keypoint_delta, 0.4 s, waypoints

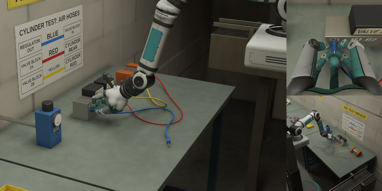R -154 775 1760, -70 65 30, 72 62 33, 23, tips 0 -28 146, 27 -9 147, 8 6 146, 12 -17 93, -7 -6 145. Base. Camera 826, 1 37 93, 100 -3 0

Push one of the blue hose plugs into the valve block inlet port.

R501500499496496498505504503t500500500i500500500m504508500r500500500l490499500 B500500500
